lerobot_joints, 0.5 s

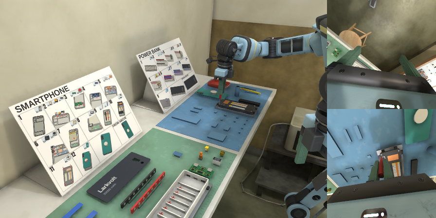R joints 72 56 -52 109 -109 100 67, 458 -320 914, 1 0 -100, -37 -93 0, 11. L joints 124 93 -90 138 -81 99 -119, 289 390 1041, 0 0 -100, -25 97 0, 110. Torso joints 455. Base. Camera 529 855 1418, 16 -87 -46, -98 -17 0
{"right_j1.pos": 71.9, "right_j2.pos": 55.6, "right_j3.pos": -52.4, "right_j4.pos": 109.2, "right_j5.pos": -109.0, "right_j6.pos": 100.1, "right_j7.pos": 66.8, "right_grip.pos": 10, "left_j1.pos": 123.8, "left_j2.pos": 93.1, "left_j3.pos": -90.1, "left_j4.pos": 138.3, "left_j5.pos": -80.5, "left_j6.pos": 99.4, "left_j7.pos": -119.3, "left_grip.pos": 100, "t1.pos": 454.7, "forward.pos": 0.0, "left.pos": 0.0, "turn_left.pos": 0.0}

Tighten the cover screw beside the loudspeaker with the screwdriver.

{"right_j1.pos": 71.9, "right_j2.pos": 55.2, "right_j3.pos": -52.1, "right_j4.pos": 108.9, "right_j5.pos": -109.0, "right_j6.pos": 100.8, "right_j7.pos": 70.6, "right_grip.pos": 3, "left_j1.pos": 123.9, "left_j2.pos": 93.1, "left_j3.pos": -90.0, "left_j4.pos": 138.3, "left_j5.pos": -80.5, "left_j6.pos": 99.5, "left_j7.pos": -119.2, "left_grip.pos": 100, "t1.pos": 454.5, "forward.pos": 0.0, "left.pos": -0.1, "turn_left.pos": 0.0}
